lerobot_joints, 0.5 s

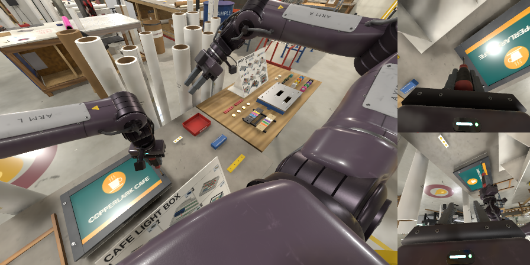R joints -26 116 35 100 -46 53 67, 511 -248 1310, 16 69 -71, -97 23 0, 47. L joints 106 8 -109 98 -71 14 150, 425 -26 1087, 0 0 -100, 49 87 0, 29. Torso joints 872. Base. Head -32 50. Camera 120 -43 1578, 54 -34 -77, -53 -85 0
{"right_j1.pos": -26.0, "right_j2.pos": 115.9, "right_j3.pos": 34.5, "right_j4.pos": 100.5, "right_j5.pos": -46.0, "right_j6.pos": 53.4, "right_j7.pos": 67.0, "right_grip.pos": 42, "left_j1.pos": 106.5, "left_j2.pos": 7.9, "left_j3.pos": -108.6, "left_j4.pos": 97.7, "left_j5.pos": -71.4, "left_j6.pos": 14.0, "left_j7.pos": 150.3, "left_grip.pos": 26, "t1.pos": 872.3, "forward.pos": 0.0, "left.pos": 0.0, "turn_left.pos": 0.0, "pan.pos": -31.9, "tilt.pos": 50.4}

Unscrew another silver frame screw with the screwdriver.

{"right_j1.pos": -25.8, "right_j2.pos": 115.8, "right_j3.pos": 34.5, "right_j4.pos": 100.6, "right_j5.pos": -46.1, "right_j6.pos": 53.4, "right_j7.pos": 67.0, "right_grip.pos": 42, "left_j1.pos": 107.4, "left_j2.pos": 8.1, "left_j3.pos": -108.0, "left_j4.pos": 98.1, "left_j5.pos": -72.0, "left_j6.pos": 14.6, "left_j7.pos": 148.4, "left_grip.pos": 0, "t1.pos": 872.3, "forward.pos": -0.2, "left.pos": 0.0, "turn_left.pos": 0.0, "pan.pos": -31.9, "tilt.pos": 50.4}
